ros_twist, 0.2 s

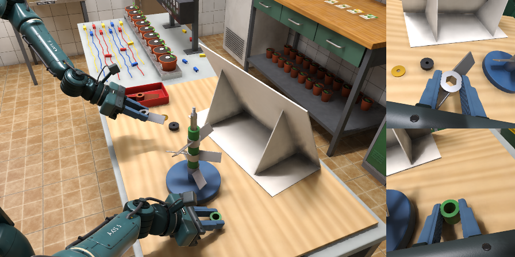R 607 64 32, 81 30 -50, 34 -94 0, 25. L 426 377 121, 84 1 -54, 2 -100 2, 29. Camera 525 -356 656, 5 77 -63, 100 -6 0

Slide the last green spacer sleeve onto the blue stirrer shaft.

right_twist: {linear: {x: 0.000, y: 0.000, z: 0.000}, angular: {x: 0.00, y: 0.00, z: 0.00}}
right_gripper: {position: 0.000}
left_twist: {linear: {x: 0.021, y: -0.016, z: 0.033}, angular: {x: 0.00, y: -0.03, z: -0.49}}
left_gripper: {position: 0.000}
